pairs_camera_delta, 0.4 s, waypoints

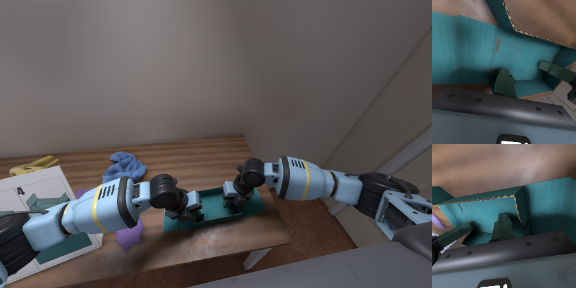R 41 242 582, -39 72 57, 90 18 40, 0. L -69 265 542, 38 64 66, 90 -41 -13, 0. Base. Camera 587, 0 -74 -68

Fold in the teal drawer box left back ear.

R: position x=+0 y=+11 z=+8 rotation rx=-0.4 ry=+0.5 rz=-0.3 grip=+5 | L: position x=-31 y=-71 z=-3 rotation rx=+8.8 ry=-1.7 rz=+0.6 | base forward=+0 left=+0 turn_left=+0.0
